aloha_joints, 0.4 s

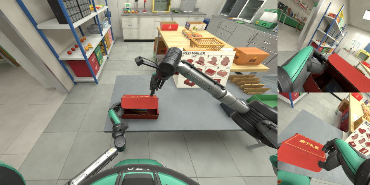R joints 55 36 -52 119 45 -101 72, 442 -76 228, -20 15 -97, 97 -14 -22, 39, tips 15 20 124, 21 74 125, 4 74 125, -13 74 122, -28 77 109. L joints -8 23 -45 109 -82 -63 165, 436 100 113, 91 -34 -24, -40 -88 -25, 0, tips 15 -39 124, 20 -54 126, 5 -51 124, -13 -46 121, -28 -50 109. Torso joints 313. Base. Head -1 45. Camera 107 -1 587, 67 -1 -74, -1 -100 0
[-0.131, 0.410, -0.782, 1.902, -1.431, -1.097, 2.875, 0.00, 0.015, -0.039, 0.124, 0.020, -0.054, 0.126, 0.005, -0.051, 0.124, -0.013, -0.046, 0.121, -0.028, -0.050, 0.109, 0.965, 0.636, -0.914, 2.072, 0.792, -1.758, 1.253, 0.41, 0.015, 0.020, 0.124, 0.021, 0.074, 0.125, 0.004, 0.074, 0.125, -0.013, 0.074, 0.122, -0.028, 0.077, 0.109, 0.313, 0.000, 0.000, 0.000, -0.011, 0.779]

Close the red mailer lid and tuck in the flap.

[-0.130, 0.412, -0.782, 1.898, -1.430, -1.093, 2.875, 0.00, 0.011, -0.056, 0.117, 0.020, -0.039, 0.119, 0.005, -0.050, 0.123, -0.013, -0.046, 0.121, -0.028, -0.050, 0.109, 1.043, 0.391, -1.210, 2.066, 0.456, -1.830, 1.371, 0.41, 0.015, 0.019, 0.124, 0.021, 0.074, 0.125, 0.004, 0.074, 0.125, -0.013, 0.074, 0.122, -0.028, 0.077, 0.109, 0.313, 0.000, 0.000, 0.000, -0.011, 0.778]
